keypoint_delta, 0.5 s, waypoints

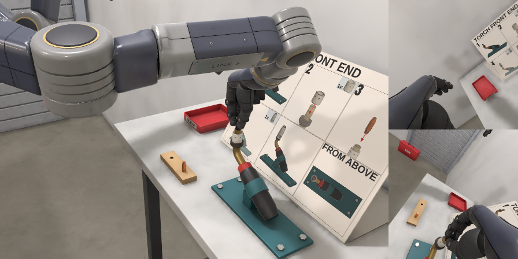R 89 352 669, -2 100 8, -29 -8 95, 0, tips 15 41 123, 24 54 125, 6 54 124, -11 43 56, -22 42 51. L -139 164 963, 0 100 0, -89 0 -45, 96, tips 15 12 123, 21 -106 124, 4 -106 125, -13 -107 122, -28 -104 102. Base. Camera 524, 0 48 87, 100 0 0

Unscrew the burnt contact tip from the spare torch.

R500499502506502479492498525t500486501i499512500m500512501r501498508l501498505 L500500500
